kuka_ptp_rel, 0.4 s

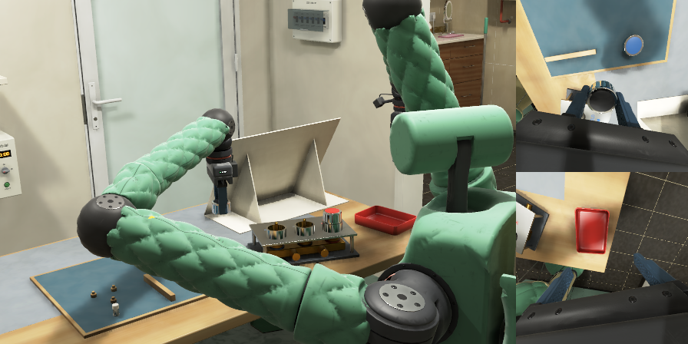R joints 163 -15 119 127 27 60 -79, 398 -559 214, 1 0 -100, 9 -100 0, 110. L joints 105 18 -85 98 105 -98 128, 698 -105 144, 0 0 -100, 74 -68 0, 46. Torso joints 455. Camera -335 1214 737, 55 -79 -29, -83 -56 -3

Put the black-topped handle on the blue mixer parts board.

R: PTP_REL {A1 0.15, A2 -0.17, A3 -0.16, A4 -0.24, A5 -0.19, A6 0.46, A7 0.10}
L: PTP_REL {A1 -0.90, A2 2.33, A3 -1.12, A4 -5.76, A5 -1.97, A6 -0.57, A7 -8.34}
L: GRIP(36.3)
SET_torso({t1 -3.8})
